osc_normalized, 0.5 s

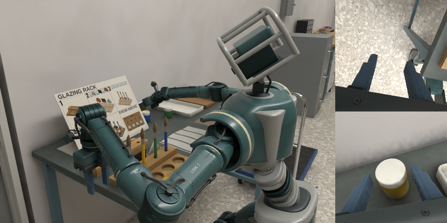R 812 -302 50, 86 -8 -50, -9 -100 0, 63. L 290 481 135, 0 0 -100, 1 -100 0, 44. Base. Camera -287 925 614, 56 -75 -35, -80 -60 -1

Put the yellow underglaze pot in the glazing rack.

[0.034, -0.004, -0.027, 0.000, 0.000, 0.000, -0.14, 0.000, 0.000, 0.000, 0.000, 0.000, 0.000, 0.20, 0.000, 0.000, 0.000]
